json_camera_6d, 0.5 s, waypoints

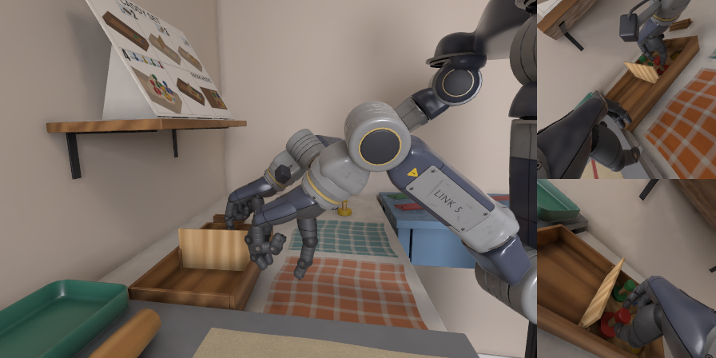R -61 121 705, -13 96 23, -97 -17 18, 16, tips 16 24 124, 15 66 125, 7 45 63, -10 43 56, -22 42 50. L 21 130 473, -6 97 23, 86 16 -48, 41, tips 15 -19 124, 23 -75 125, 6 -75 125, -10 -40 66, -22 -39 60. Base. Camera 1114, -3 -98 -17
{"right": {"position": [-0.061, 0.121, 0.705], "rotation": [-0.213, 0.201, -0.956, -0.968, -0.175, 0.179], "gripper": 0.016, "thumb": [0.016, 0.024, 0.124], "index": [0.015, 0.066, 0.125], "middle": [0.007, 0.045, 0.063], "ring": [-0.010, 0.043, 0.056], "little": [-0.022, 0.042, 0.050]}, "left": {"position": [0.021, 0.130, 0.473], "rotation": [0.503, -0.169, 0.847, 0.862, 0.162, -0.480], "gripper": 0.041, "thumb": [0.015, -0.019, 0.124], "index": [0.023, -0.075, 0.125], "middle": [0.006, -0.075, 0.125], "ring": [-0.010, -0.040, 0.066], "little": [-0.022, -0.039, 0.060]}, "base": [0.000, 0.000, 0.000]}

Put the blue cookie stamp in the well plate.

{"right": {"position": [-0.029, 0.091, 0.751], "rotation": [-0.213, 0.195, -0.957, -0.971, -0.151, 0.185], "gripper": 0.032, "thumb": [0.015, 0.015, 0.124], "index": [0.015, 0.078, 0.125], "middle": [0.007, 0.044, 0.073], "ring": [-0.010, 0.041, 0.063], "little": [-0.022, 0.039, 0.055]}, "left": {"position": [0.021, 0.130, 0.473], "rotation": [0.503, -0.168, 0.848, 0.862, 0.162, -0.480], "gripper": 0.041, "thumb": [0.015, -0.018, 0.124], "index": [0.023, -0.075, 0.125], "middle": [0.006, -0.075, 0.125], "ring": [-0.010, -0.040, 0.065], "little": [-0.021, -0.039, 0.060]}, "base": [0.000, 0.000, 0.000]}
